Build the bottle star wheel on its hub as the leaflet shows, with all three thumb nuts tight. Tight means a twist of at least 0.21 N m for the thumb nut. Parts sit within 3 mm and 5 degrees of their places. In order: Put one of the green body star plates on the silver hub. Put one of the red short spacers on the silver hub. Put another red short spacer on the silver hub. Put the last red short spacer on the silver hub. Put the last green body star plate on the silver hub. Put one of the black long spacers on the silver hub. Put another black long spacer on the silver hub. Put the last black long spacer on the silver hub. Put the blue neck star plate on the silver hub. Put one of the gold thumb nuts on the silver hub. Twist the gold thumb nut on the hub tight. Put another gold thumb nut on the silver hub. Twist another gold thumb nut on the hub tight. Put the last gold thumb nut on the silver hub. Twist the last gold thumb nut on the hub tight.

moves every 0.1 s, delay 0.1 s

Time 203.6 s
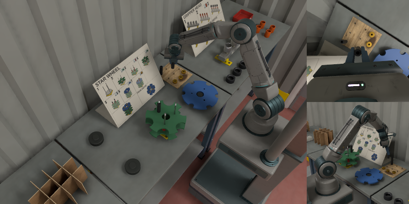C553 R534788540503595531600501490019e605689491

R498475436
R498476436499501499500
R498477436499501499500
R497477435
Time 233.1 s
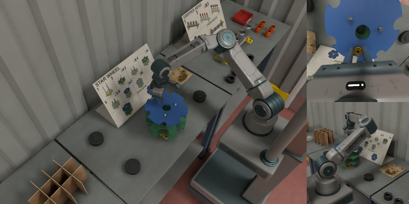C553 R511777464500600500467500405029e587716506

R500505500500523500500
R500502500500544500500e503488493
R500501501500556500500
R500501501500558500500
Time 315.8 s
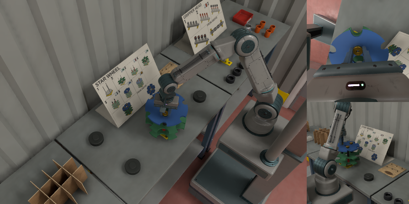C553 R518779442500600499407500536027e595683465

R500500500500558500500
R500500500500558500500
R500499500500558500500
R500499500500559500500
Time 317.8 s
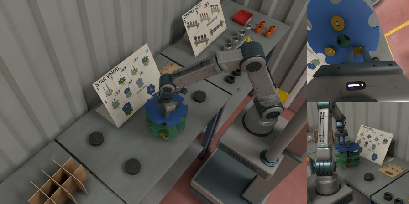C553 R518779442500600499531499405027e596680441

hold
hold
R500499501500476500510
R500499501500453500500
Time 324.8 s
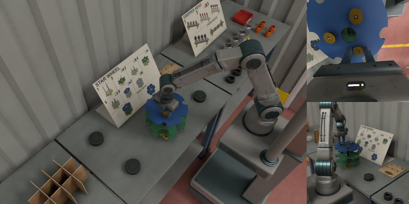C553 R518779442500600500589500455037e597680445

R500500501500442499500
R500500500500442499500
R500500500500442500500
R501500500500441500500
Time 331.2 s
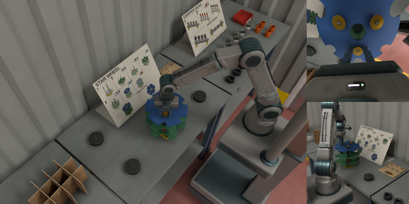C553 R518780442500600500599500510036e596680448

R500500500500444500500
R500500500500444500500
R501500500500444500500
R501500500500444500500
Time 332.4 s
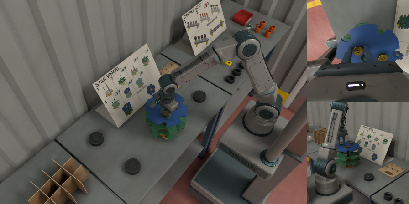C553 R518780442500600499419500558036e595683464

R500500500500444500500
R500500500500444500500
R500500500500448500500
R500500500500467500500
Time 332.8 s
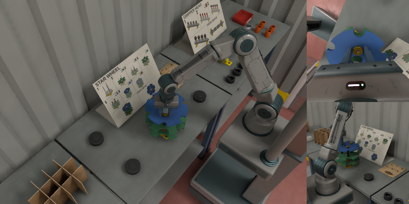C553 R518780442500600499402500482036e594686471

R500500500500487500500
hold
hold
R501500501500523500464
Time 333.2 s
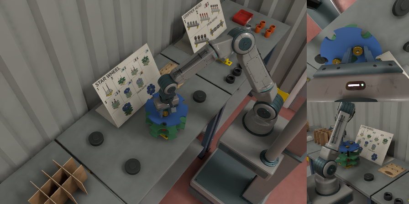C553 R518780442500600499407500462036e593686472

R501500500500546500500
R500500499500557500500
R500500499500558500500
R500500499500558500500
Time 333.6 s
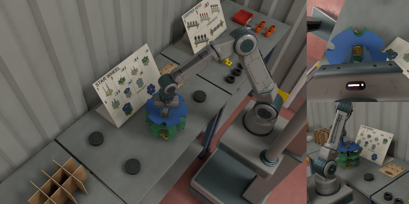C553 R518780443500600499403500523029e595684466

R500500499500557500500
R500500499500557500500
R499499500500558500500
R499499500500558500500
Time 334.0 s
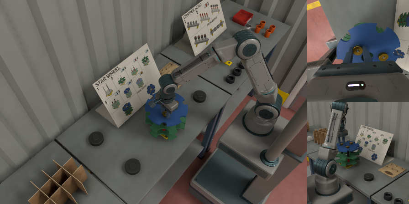C553 R518780442500600500451500587029e595682459

R499499500500557500500
R499499500500557501500
R499499500500557501500
R499499501500557500500
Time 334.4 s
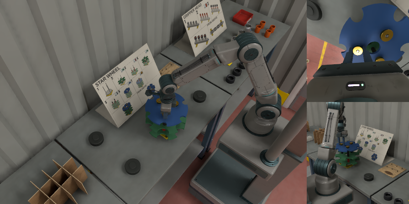C553 R518780442500600500530500595029e596681453

R499499501500558500500
R499499501500558500500
R499499501500558500500
R500499501501557500500
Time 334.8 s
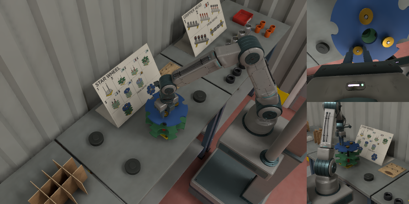C553 R518780442500600500591500542029e596680448

R500499501501557500500
R500499501500558500500
R500499502500558500500
R500499501500558500500
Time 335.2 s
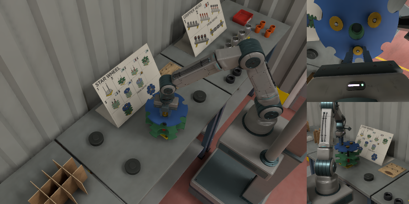C553 R518780442500600500593499463030e596680444

R500500500501554500500
R500500500501535501500
R500500500500515500500
hold
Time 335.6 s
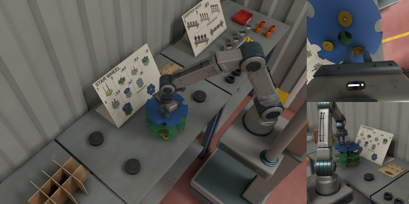C553 R518780442500600500555500417028e596680441

hold
R500500501500501500512
hold
hold
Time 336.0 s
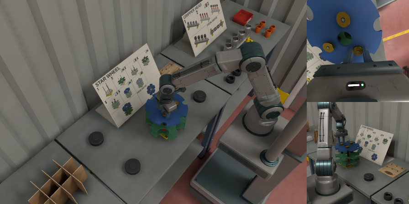C553 R518780442501600500554500416040e596680441

hold
R501498500
R501486500500499500500
R502473500500496500533
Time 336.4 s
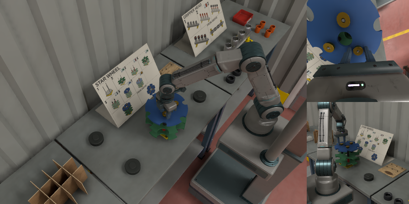C553 R518778442501600500554500416040e597680441

R509463500500484500500
R517461500500471500540
R524465500500462500528
R528471500500458500513
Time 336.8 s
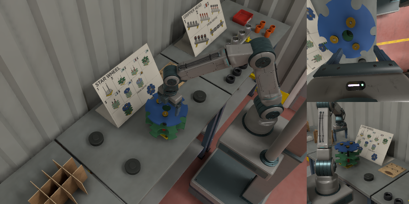C553 R524763442500600500580500440101e607675443

R531477501500456500500
R532479501500456500500
R536481501500457499500
R538482500500460499500
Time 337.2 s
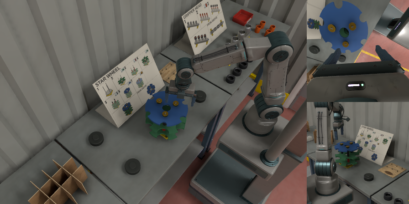C553 R538754443500600500600500499110e623670445

R538484500500470500500
R533487500500482500500
R520493501500492499500
hold
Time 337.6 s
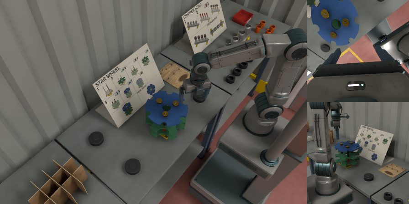C553 R551748443499600500596501529110e636668445

hold
hold
hold
hold
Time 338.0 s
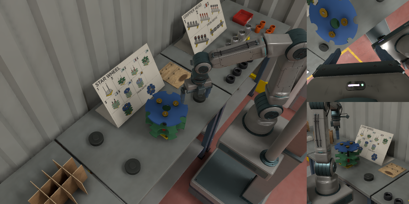C553 R551748443500600500596500529110e636668445

hold
hold
hold
hold
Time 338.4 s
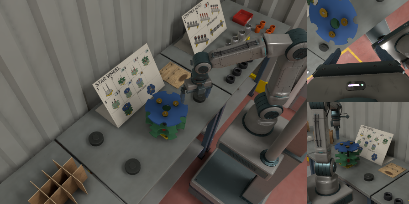C553 R551749443500600500596500529110e636668445

hold
hold
hold
hold
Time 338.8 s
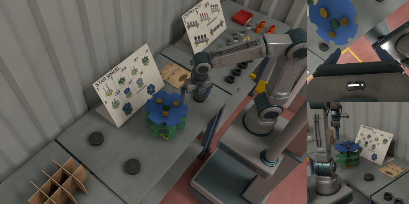C553 R551749443500600500596500529110e636668445

done
